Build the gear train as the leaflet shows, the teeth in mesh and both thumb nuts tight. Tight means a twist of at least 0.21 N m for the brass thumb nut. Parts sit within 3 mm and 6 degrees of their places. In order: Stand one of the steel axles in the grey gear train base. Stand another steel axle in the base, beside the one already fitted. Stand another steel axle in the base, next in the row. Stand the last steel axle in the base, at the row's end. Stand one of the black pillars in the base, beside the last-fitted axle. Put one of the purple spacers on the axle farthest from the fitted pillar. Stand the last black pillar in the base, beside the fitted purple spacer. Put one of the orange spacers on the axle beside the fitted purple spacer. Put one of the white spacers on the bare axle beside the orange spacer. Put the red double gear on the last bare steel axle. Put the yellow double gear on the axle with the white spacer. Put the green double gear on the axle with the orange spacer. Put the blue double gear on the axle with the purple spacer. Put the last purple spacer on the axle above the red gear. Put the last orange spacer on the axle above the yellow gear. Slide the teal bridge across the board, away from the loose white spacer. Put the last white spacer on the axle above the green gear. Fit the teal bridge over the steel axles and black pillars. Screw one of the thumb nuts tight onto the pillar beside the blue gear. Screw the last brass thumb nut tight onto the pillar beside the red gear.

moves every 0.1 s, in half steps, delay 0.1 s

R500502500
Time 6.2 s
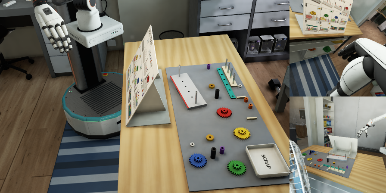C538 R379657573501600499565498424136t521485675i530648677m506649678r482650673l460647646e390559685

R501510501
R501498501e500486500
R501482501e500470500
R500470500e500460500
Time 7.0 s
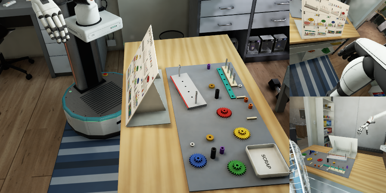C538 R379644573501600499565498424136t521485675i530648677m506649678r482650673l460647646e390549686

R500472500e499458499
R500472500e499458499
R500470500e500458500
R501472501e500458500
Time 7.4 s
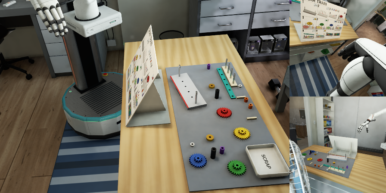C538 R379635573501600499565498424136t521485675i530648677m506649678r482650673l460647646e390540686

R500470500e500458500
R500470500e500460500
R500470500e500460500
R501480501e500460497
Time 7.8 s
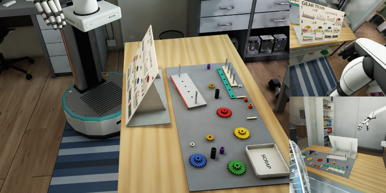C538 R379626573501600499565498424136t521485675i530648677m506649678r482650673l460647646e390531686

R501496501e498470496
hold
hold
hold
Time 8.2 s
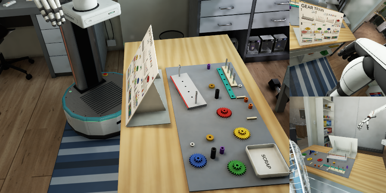C538 R379623573501600499565498424136t521485675i530648677m506649678r482650673l460647646e390525685

hold
hold
B501499501
B502495504
B505490507
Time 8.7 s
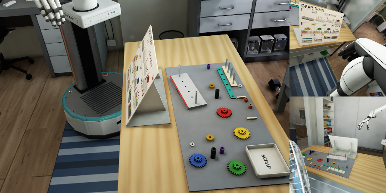C538 R379623573501600499565498424136t521485675i530648677m506649678r482650673l460647646e390525685

B507484511
B510479515
B513474519
B515469523
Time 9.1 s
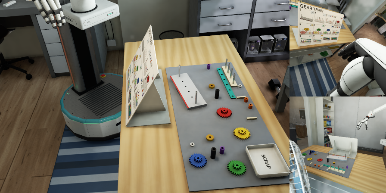C538 R381623566501600498568498426136t521485675i530648677m506649678r482650673l460647646e386525676

B518464527
B520459530
B522456533
B524453535
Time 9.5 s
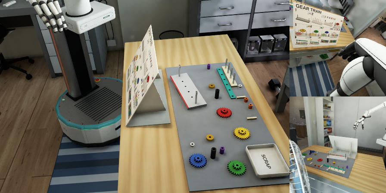C538 R384623552501600499573498431136t521485675i530648677m506649678r482650673l460647646e382525664

B526449538
B527445541
B529442543
B531440545
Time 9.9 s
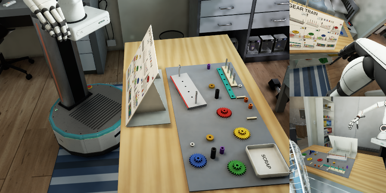C538 R392623530501600499580498440136t521485675i530648677m506649678r482650673l460647646e377525641

B532439545
B533436547
B533434549
B533435548
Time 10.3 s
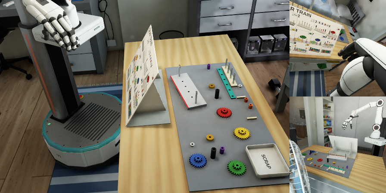C538 R404623505501600499588498452136t521485675i530648677m506649678r482650673l460647646e374525613

B534435549
B534435549
B534435549
B533436547
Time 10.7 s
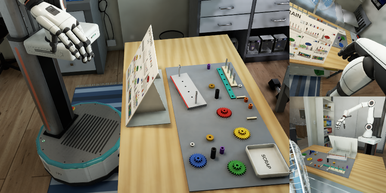C538 R421623481501600499594498465136t521485675i530648677m506649678r482650673l460647646e376525583

B532437547
B531439546
B530442543
R500510503 B529444541
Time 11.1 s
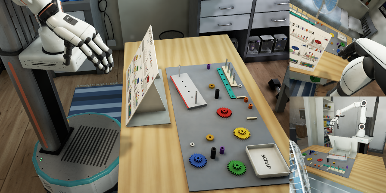C538 R441623460501600500598499479136t521485675i530648677m506649678r482650673l460647646e381525555

B526448539
B525450538
B523454534
B521458531
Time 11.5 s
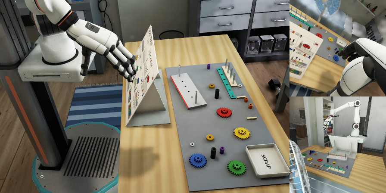C538 R459623444501600500600499491136t521485675i530648677m506649678r482650673l460647646e389525532

B518463528
B516468524
B514472521
B511477517
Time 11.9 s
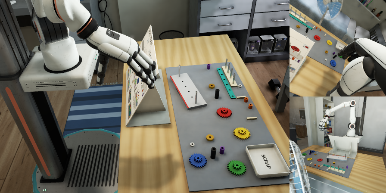C538 R474625435501600500600499500136t521485675i530649677m506649678r482650673l460647646e396525515

B508481513
B506487509
B504493505
hold
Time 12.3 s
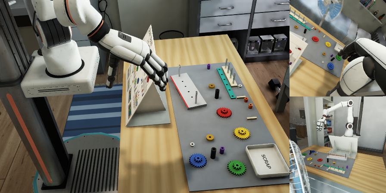C538 R481624430501600500600499504136t521485675i530649677m506649678r482650673l460647646e400525508

hold
hold
hold
hold
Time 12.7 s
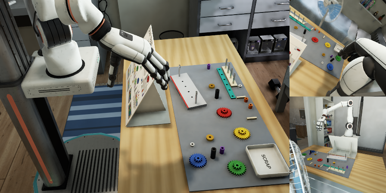C538 R482623430502600500600498504136t521485675i530649677m506649678r482650673l460647646e400525508

hold
hold
R499502501
Ri498500500m500482500r500493501l500499500
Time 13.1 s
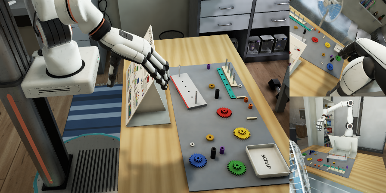C538 R482623431502600500600498504136t521485675i530649677m506649678r482650673l460647646e400525508

Ri495500500m500446486r500461498l502479508
Ri493500499m502422453r502417467l507436502
Ri494500499m503437432r503420431l510413468
Rm503471446r502457431l507436435
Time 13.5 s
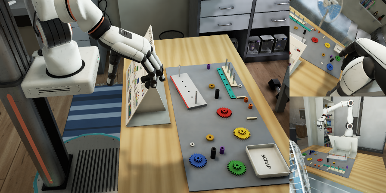C538 R482622431502600500600498504107t521484675i524648676m507577646r484581655l465599653e400525508

Rr501491462l502475443
Rm500499493r501499491l500499471
Rr501500497l501500495
Rr501500497l501500497
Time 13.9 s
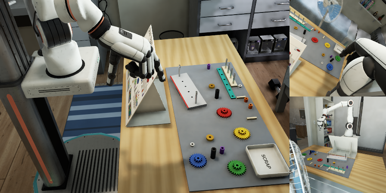C538 R482622431502600500600498504100t521484675i522648676m508562606r486557599l469554588e400525508

Rr500500497l501501498
Rr500500497l500502497
Rr500500497
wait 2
R515516514500504500500t500501501i500495502
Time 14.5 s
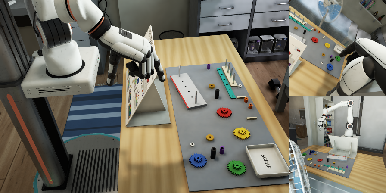C538 R482622431502600500600498504100t521484675i522648676m508562605r486557595l470556585e400525508

R531522528500508500500t500506501i500486502
R553530549499514499500t500512502i500482502
R568536562499518499500t500515501
R575536569499518499500t500513500i500490499
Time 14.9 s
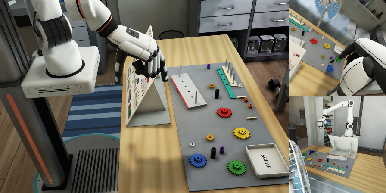C538 R488624436501600500600499498086t522491676i522634678m508562605r486557594l470556585e399525510

R577536570498520496500t500510500i500489500
R578538572498520496500t500510500i500488500
R578536572498520496500t500511500i500487500
R572534566498518496500t500510500i500488500
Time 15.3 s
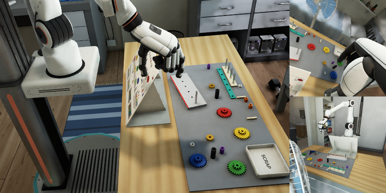C538 R507631453501600499598499481060t522508677i522618678m508562605r486557594l470556585e400525510

R563530561498516496500t500510500i500488500
R559530557498516496500t500510500i500488500
R556530554498514496500t500510500i500488500
R553530552501514496500t500510500i500488500
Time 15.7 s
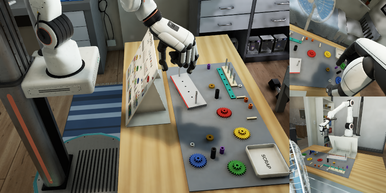C538 R519635464501600498595498470042t522520677i522604678m508562605r486557594l470556585e403525509

R552530547501514496500t500510500i500489500
R552528547498512496500t499511500i499494500
R553526549498512496500t500512500i500496500
R556528554500514497500t500512500
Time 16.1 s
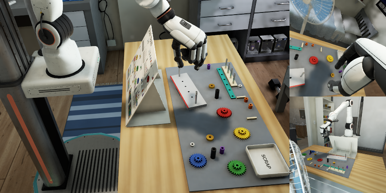C538 R531639474503600498592497461023t521532677i522591678m509562605r486557594l470556585e411526508

R566534561500518497500t501505498i501491498m500500499r500500498l501500499
R575538569500520497500t500502500i500499500m500500501r500500499l501500500
R578538572500520497500t500503499i500497499m500501500
R579536573500520497500t501512498i501492498m500500497r500501497l500500497
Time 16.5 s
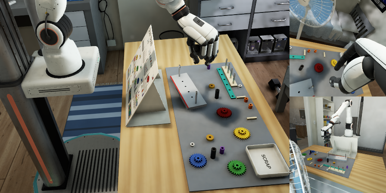C538 R546644488503600497586496449010t522542676i523586677m509561605r486557593l470556584e425529509

R579536570499520499500t499501500i499502500m500500501r500500501l500499500
R578538569499520499500t499498501m500500501l500500501
R578540572500520497500
R577532573500520494500
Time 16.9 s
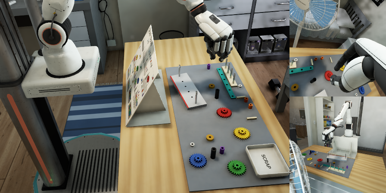C538 R563651503502600496577496437007t521546676i522586677m509562605r486557594l470555584e444538515

R577532570498520496500t500499500
R576538568500518497500
R569556561500516497500
R552572547500514497500
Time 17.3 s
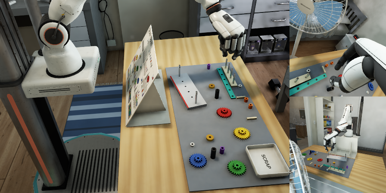C538 R581659519503600495566494425010t521544676i522588678m509562605r486557594l470556585e462553524

R534584531500508497500
R522582515500504497500
R509568505
R501544499
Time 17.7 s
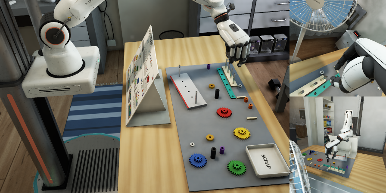C538 R590675527503600494560494420010t521544676i522588678m509562605r486557594l470556585e473570530

R497520497
hold
hold
hold
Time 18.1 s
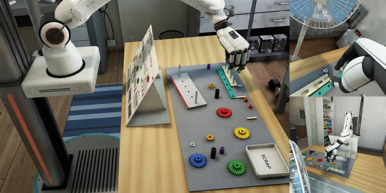C538 R590681527503600494560493421010t521544676i522588678m509562605r486557594l470556585e475573530

hold
R496500496
hold
hold
hold
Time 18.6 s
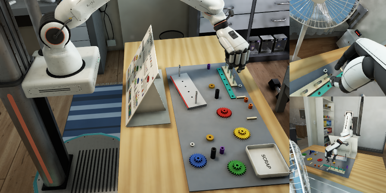C538 R590681527504600494560493421010t521544676i522588678m509562605r486557594l470556585e475572530

R501516496
R503530494
R500542497
R497544500
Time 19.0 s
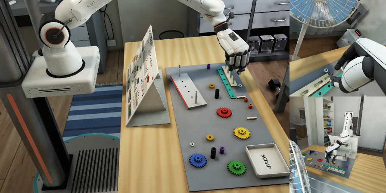C538 R591684526503600494560493421010t521544676i522588678m509562605r486557594l470556585e476574530

R497538500501500499500
R499530499t500503500i500499500
R500518497t500505500i500497500
Ri500497500
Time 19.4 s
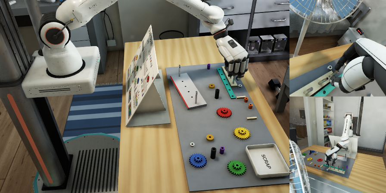C538 R591692526504600495560494421010t521544676i522588678m509562605r486557594l470556585e478578530

R497502497t500504500i500496500
Rt500504500i500496500
Rt500504500i500496500
Rt500504500i500496500
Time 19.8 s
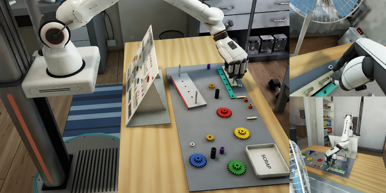C538 R590694526504600495560494421002t521550677i522583678m509562605r486557594l470556585e478579530

Rt500504500i501496500
Rt500504500i501496500
Rt500501499i500499499r500500499
Rt500504498i500495498m500500498r500500497l500500498
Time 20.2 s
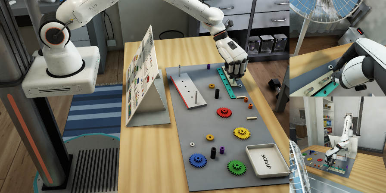C538 R591693526504600495560494421000t522554677i523580679m509562605r486557594l470556585e478579530

Rt501507497i501493497m500499495r500500496l501500496
R497498500r500500496l501501496
R499496499m500500495r500500496l501501496
R499494499m500500495r499500496l501501496
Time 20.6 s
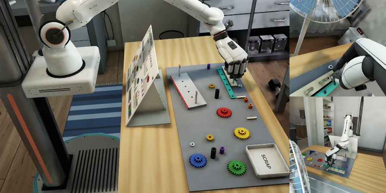C538 R590693526504600495560494421000t522554676i523579677m509561601r486557590l470556581e478579530

R497492497r499500496
R497490497m500500496r500501496l500501497
R499488499m500500496r500501496l500501497
R499488499
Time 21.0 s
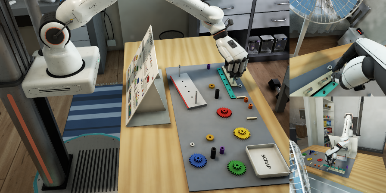C538 R590692526504600495560494421000t522554676i523579677m509562596r486557585l470557577e477577530

R496486499m500500496r500501497l500501497
R486476495500506500500
R477466490500514500500m500501497r499502498l500501498
R467468483500520500500
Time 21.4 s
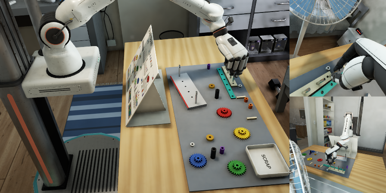C538 R589688526504600495559494419000t522554676i523579677m509562592r486558581l469559574e476575530

R457480479500524500500m500502498r499502498
R451490477499528501500
R447496475499530501500
R447502475500530503500
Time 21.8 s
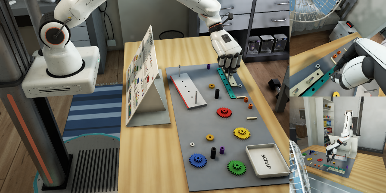C538 R581683522503600494544493410000t522554676i523579677m509564589r485560580l469559573e473569530

R445502474500530503500
R445500474499530501500
R444500475499530501500
R445500477500530503500
